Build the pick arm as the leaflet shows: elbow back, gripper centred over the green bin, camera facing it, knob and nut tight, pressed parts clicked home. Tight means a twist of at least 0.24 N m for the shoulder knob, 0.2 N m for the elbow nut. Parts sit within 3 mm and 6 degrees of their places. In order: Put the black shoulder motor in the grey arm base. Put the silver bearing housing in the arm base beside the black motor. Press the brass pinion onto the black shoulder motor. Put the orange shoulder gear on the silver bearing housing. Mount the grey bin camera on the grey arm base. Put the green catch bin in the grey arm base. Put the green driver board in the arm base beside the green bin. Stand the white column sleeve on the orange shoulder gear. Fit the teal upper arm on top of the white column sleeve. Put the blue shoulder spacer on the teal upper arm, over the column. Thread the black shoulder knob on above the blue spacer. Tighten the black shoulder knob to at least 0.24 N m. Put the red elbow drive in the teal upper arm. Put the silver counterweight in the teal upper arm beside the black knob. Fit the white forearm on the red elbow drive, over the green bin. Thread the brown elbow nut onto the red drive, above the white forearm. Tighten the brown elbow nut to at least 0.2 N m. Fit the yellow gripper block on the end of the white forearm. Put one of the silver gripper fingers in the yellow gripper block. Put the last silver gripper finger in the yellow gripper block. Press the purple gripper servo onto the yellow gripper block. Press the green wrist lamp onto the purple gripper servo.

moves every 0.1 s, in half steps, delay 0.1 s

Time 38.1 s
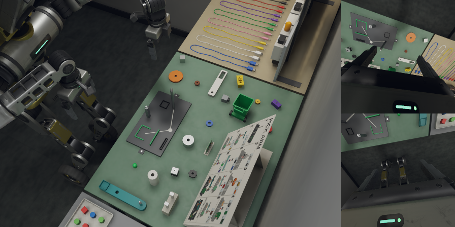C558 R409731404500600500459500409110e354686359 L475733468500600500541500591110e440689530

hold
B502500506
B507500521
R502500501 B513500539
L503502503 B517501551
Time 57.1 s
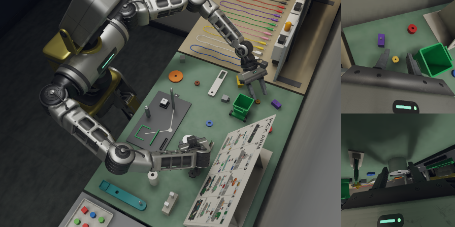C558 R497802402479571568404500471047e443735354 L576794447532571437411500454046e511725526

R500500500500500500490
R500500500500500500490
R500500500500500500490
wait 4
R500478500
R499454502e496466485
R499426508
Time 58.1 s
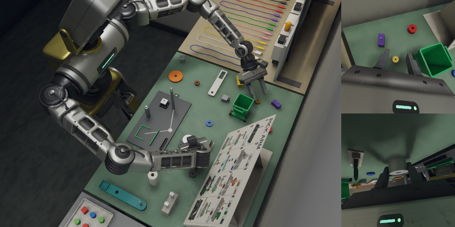C558 R497802403479571568404500471047e443734354 L576794447532571437411500454046e511725526

R492412518500498500500
R486406531500494500500
R483410545502492501500
R477420558502490501500
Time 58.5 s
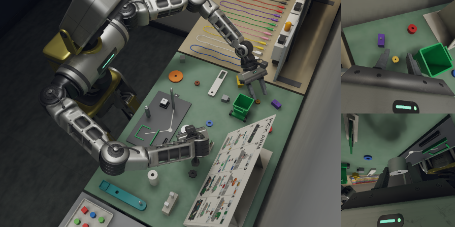C558 R496784406478571567405500469047e442724350 L576794447532571437411500454046e511725526

R473428567502490501500e509456508
R471436577500488500500
R469442580500488500500
R467444580500488500500
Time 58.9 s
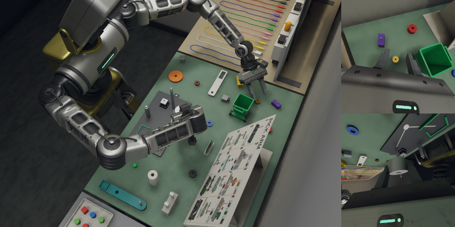C558 R490768420473571565407500462047e443714351 L576794447532571437411500454046e511725526

R468442578502488501500
R469444580502486501500
R469448580500486500500e523468538
R470472574500488500500e523478538
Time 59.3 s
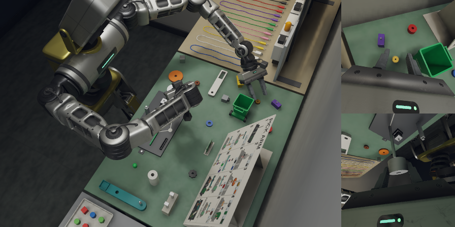C558 R484756437467571563411500454047e447708357 L576794447532571437411500454046e511725526

R474498565502490501500e522492536
R485520539e515506522
R495528515e508514508
R499520502e504512502
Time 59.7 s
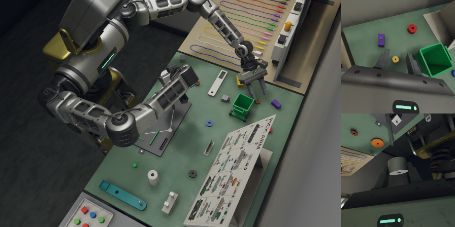C558 R478754450462570560415500447047e451705364 L576794447532571437411500454046e511725526

Re502506501
hold
hold
hold
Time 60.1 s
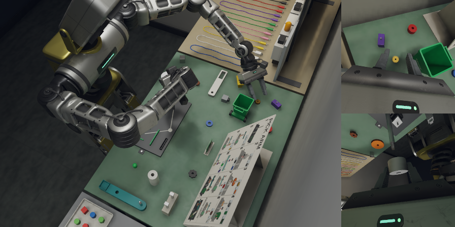C558 R478757451462570560415500447047e452707364 L576794447532571437411500454046e511725526

R508506486
R516514474
R517516470
R515514476498500499500
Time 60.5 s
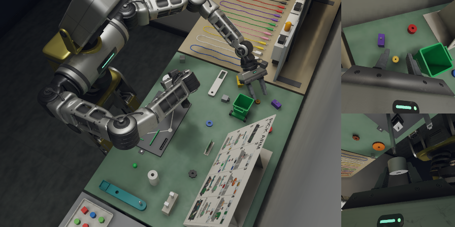C558 R480759447462570561415500448047e451708363 L576794447532571437411500454046e511725526

R508514486
R504518495
R500524500
R499530502
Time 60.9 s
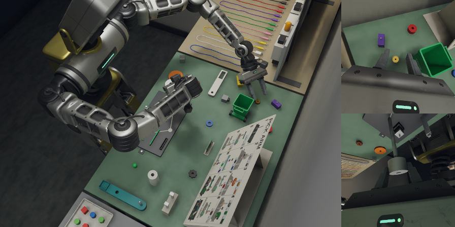C558 R482762445463571560415500447047e451710362 L576794447532571437411500454046e511725526

R499538502
R500550500
R500568500
R500582500e507544510
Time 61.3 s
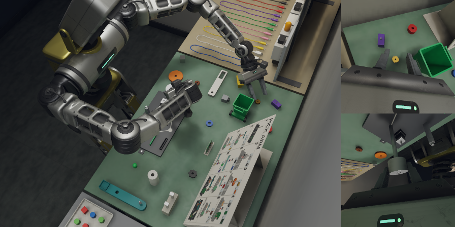C558 R482772445463571560415500447047e452715363 L576794447532571437411500454046e511725526

R500588500e504544511
R500588500e503546512
R500580500e503546514
R500570500e503540514
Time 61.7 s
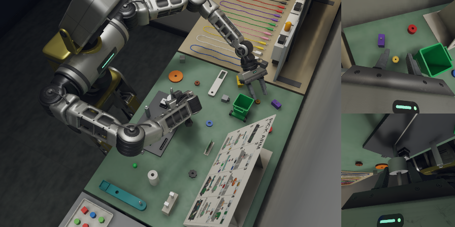C558 R482791445462571560415500447047e453725365 L576794447532571437411500454046e511725526

R500548500
R500530500
R500514500
hold
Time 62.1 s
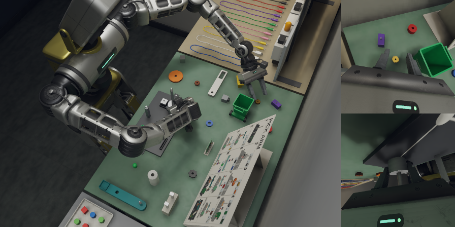C558 R482800445463571560415500447047e453732367 L576794447532571437411500454046e511725526

hold
R500502500500500500513
hold
hold
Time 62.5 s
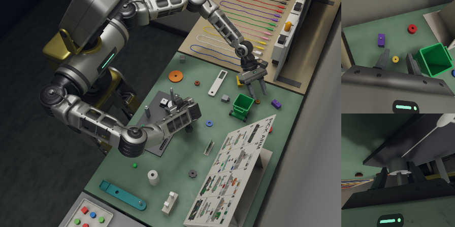C558 R482800445463570560415500447060e453732368 L576794447532571437411500454046e511725526

hold
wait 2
R500486500 L499516502
R500470500 L501532503
R502460501 L501540503500498500500
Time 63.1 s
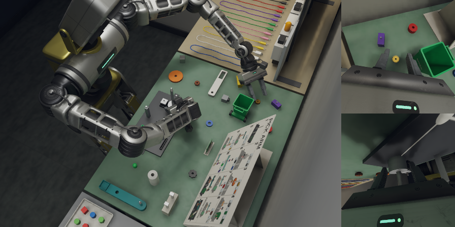C558 R482798445463571560415500447060e453732367 L576796447532571437411500454046e511726526

R500458500 L501538503
R500464500 L499530502
R498474499 L500522500
R500486500 L498512499
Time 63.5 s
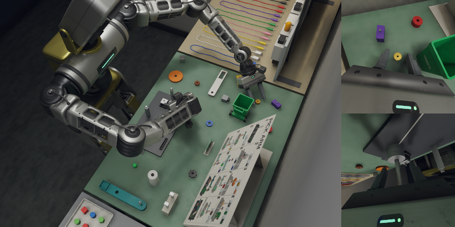C558 R482791445463571560415500447060e453727366 L576803448533571437411500454046e511731525

L500504500
hold
L500500500500500500460
L500500500500500500460
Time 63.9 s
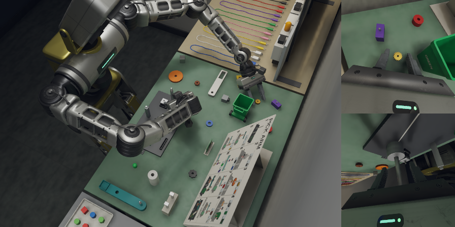C558 R482789445463571560415500447060e453726365 L576804448533571437411500454046e511732524

L500500500500500500460
L500500500500500500480
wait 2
R508494482497504497497 L500476500
R518486460495508496494 L500450500
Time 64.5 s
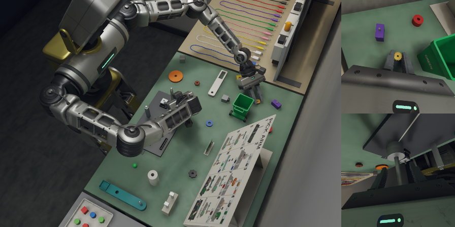C558 R482789445463571560415500447060e453726365 L576804448533571437411500454020e511732524

R528476436492512494500 L500420500
R535470421489516495496 L500406500
R537466411487518494500 L500394500
R538468409487518494496e474458465 L496392498500502500500e496470514
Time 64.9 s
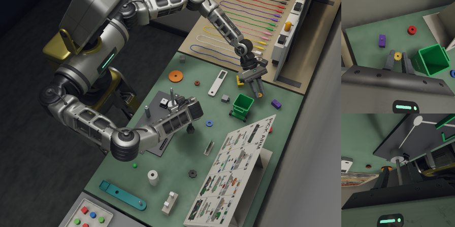C558 R487785433470575559411500455050e449721359 L576790448533571437411500454020e510722528

R538468408487520494500e475458472 L487392499500506500500e489448521
R540466408486520496496 L473398501500508500500
R538466408486518496500 L449408497500518500500
R538466408486518496496 L425428498500526500500
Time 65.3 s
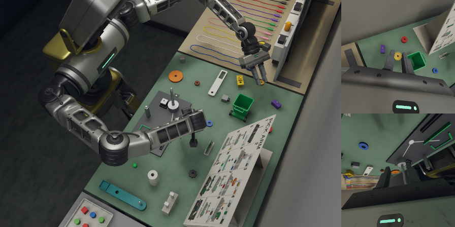C558 R496778413482582555405500468042e444713352 L574767448531570436410500456020e508712533

R538466408486520496500 L405452498500532500500
R538466408486520498496 L392470496499536502500
R539466406486518498500 L388484497499540502500
R538468408486518498497 L390490498499540502500
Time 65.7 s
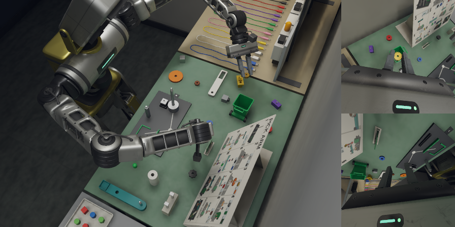C558 R504770393491587548402500482034e440708349 L555755447517571431403500477020e502710542

R536470413486518498500e503482508 L387492499500540500500
R529476423487516499500e506482511 L387492499500540500500
R521494448492510499500e509498508 L389490499499538502500
R512514473494506499500e507506505 L389490499499538502500
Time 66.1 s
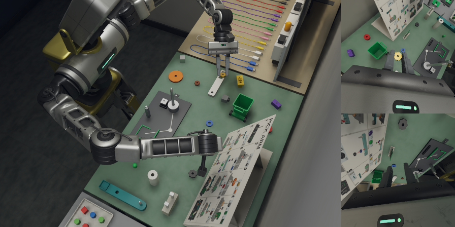C558 R511764375498591540400500495031e441704350 L531753447497571430400501505020e497712548

R505518489 L387490499500540500500
L386490500500540500500
L388490501499538502500
L390492502501538503500e499494502
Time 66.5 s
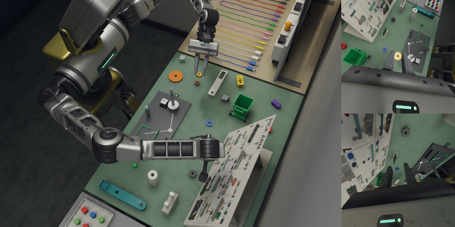C558 R513766371499592538400500497031e442705351 L510751447480571432404501529020e494712551

L390498502501538503500e504490495
L392508503500538500500e508494492
L405530502500534500500e513498486
L423552501500528500500
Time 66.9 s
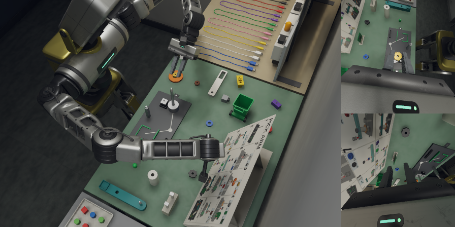C558 R513766371499593538400500497031e442705351 L484751448460571442418500557020e495711551

L449570502499518502500
L471582502499510502500
L488586503
L497588501
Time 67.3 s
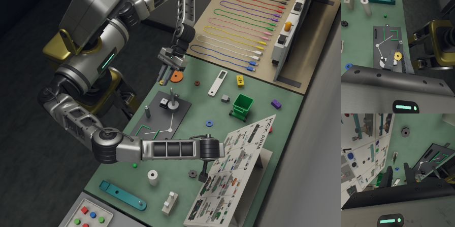C558 R513766371499593538400500497031e442705351 L472765448451570449427500569020e498714547

L500586500
L502582501
L502566501e515512480
L502546501e511506485
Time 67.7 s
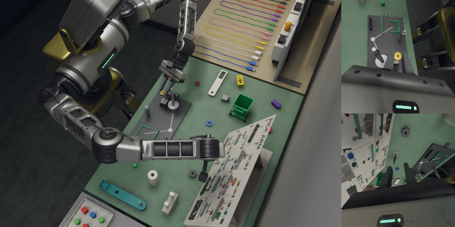C558 R513766371499593538400500497031e442705351 L471781448451570449428500569020e501720544

L500522500e505504493
hold
L500500500
hold
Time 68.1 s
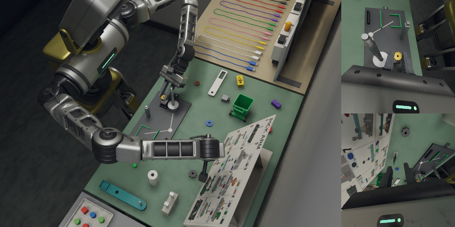C558 R513766371499593538400500497031e442705351 L471789448451571449427500569020e502721542

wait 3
L500504500
L501508498
L501510498
L500510500
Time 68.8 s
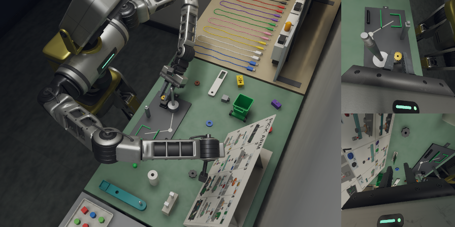C558 R513766371499593538400500497031e442705351 L472790448451571449427500569020e503721542

L500512500
L500512500
hold
hold
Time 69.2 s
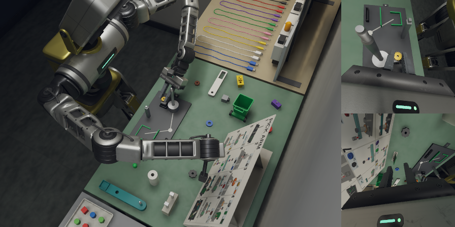C558 R513766371499593538400500497031e442705351 L472792448451571449427500569020e503722541

hold
L500504500
L500508500
L500512500
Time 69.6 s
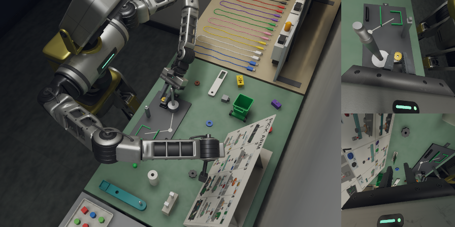C558 R513766371499593538400500497031e442705351 L472793448451571449427500569020e503722541

L500512500
L502514501
L502516501
L502516501
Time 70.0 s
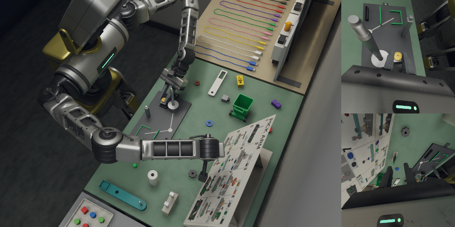C558 R512766371499593538400500497031e442705351 L472794448451570448427500569020e503723540

hold
hold
L502506501
L502500501
L502496501
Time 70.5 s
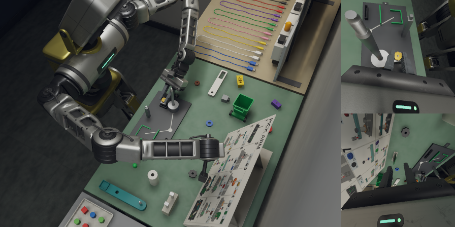C558 R512766371499592538400500497031e442705351 L471795448451570448427500569019e504723540

L502492501
hold
hold
hold
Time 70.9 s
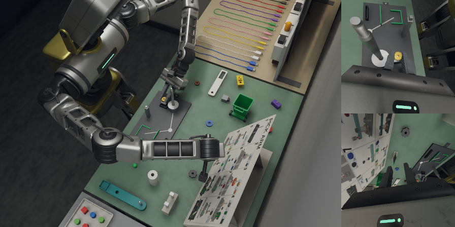C558 R513766371499593538400500497031e442705351 L472794448451571449427500569019e503723540

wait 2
L500492500
L500486500
L500482500
L498486499
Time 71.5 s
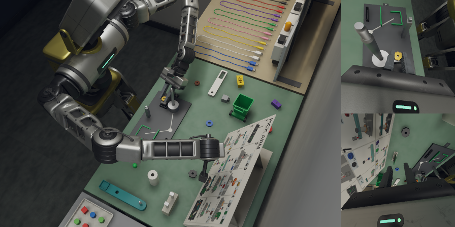C558 R513766371499593538400500497031e442705351 L472792448451571449427500569019e503722541

L500492500
hold
hold
hold
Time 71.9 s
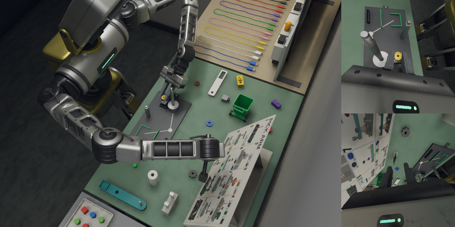C558 R513766371499592538400500497031e442705351 L472790448451571449427500569019e503721542

hold
L500502500
L500504500
L500508500
L500510500
L500512500
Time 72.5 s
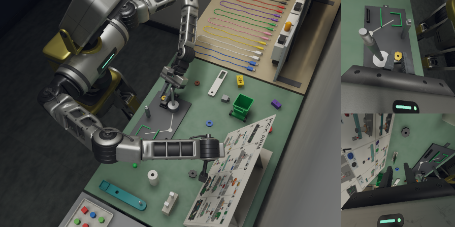C558 R513766371499593538400500497031e442705351 L472791448451571449427500569019e503722541

L500512500
hold
hold
hold
